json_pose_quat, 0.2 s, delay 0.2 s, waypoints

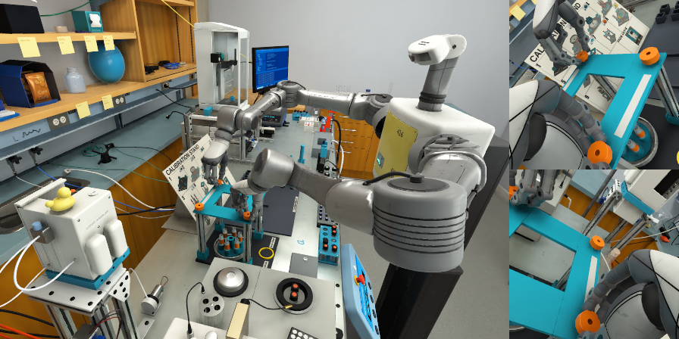R 700 -23 237, 0 -1 -100, 43 90 -1, 18, tips 16 34 134, 25 69 135, 6 67 134, -11 44 63. L 574 168 235, -1 2 -100, -69 72 2, 18, tips 16 -33 134, 26 -69 135, 6 -67 135, -10 -43 66. Base. Camera 527 830 731, 4 -89 -46, -100 -6 3
{"right": {"position": [0.700, -0.023, 0.237], "rotation": [0.001, 0.220, 0.975, -0.006], "gripper": 0.018, "thumb": [0.016, 0.034, 0.134], "index": [0.025, 0.069, 0.135], "middle": [0.006, 0.067, 0.134], "ring": [-0.011, 0.044, 0.063]}, "left": {"position": [0.574, 0.168, 0.235], "rotation": [0.000, 0.372, -0.928, -0.009], "gripper": 0.018, "thumb": [0.016, -0.033, 0.134], "index": [0.026, -0.069, 0.135], "middle": [0.006, -0.067, 0.135], "ring": [-0.010, -0.043, 0.066]}, "base": [0.000, 0.000, 0.000]}

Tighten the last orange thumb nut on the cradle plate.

{"right": {"position": [0.699, -0.022, 0.237], "rotation": [0.004, 0.510, 0.860, 0.003], "gripper": 0.003, "thumb": [0.016, 0.047, 0.130], "index": [0.025, 0.061, 0.133], "middle": [0.006, 0.062, 0.132], "ring": [-0.011, 0.047, 0.060]}, "left": {"position": [0.578, 0.169, 0.236], "rotation": [0.000, 0.049, -0.999, -0.004], "gripper": 0.003, "thumb": [0.016, -0.043, 0.131], "index": [0.025, -0.063, 0.133], "middle": [0.006, -0.061, 0.133], "ring": [-0.010, -0.044, 0.062]}}
